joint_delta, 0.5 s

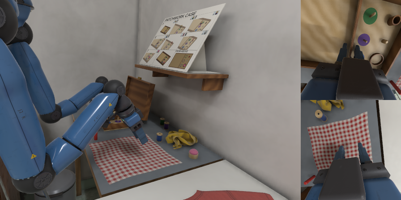R joints -24 4 128 -12 -104 18, 488 -85 99, 50 0 -87, 0 -100 0, 44. L joints 24 12 107 7 -106 -22, 508 379 28, 26 -1 -97, -2 -100 0, 26. Torso joints 585. Base. Camera 185 -682 420, 47 85 -24, 88 -47 6

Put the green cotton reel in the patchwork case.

L488518523496462524499
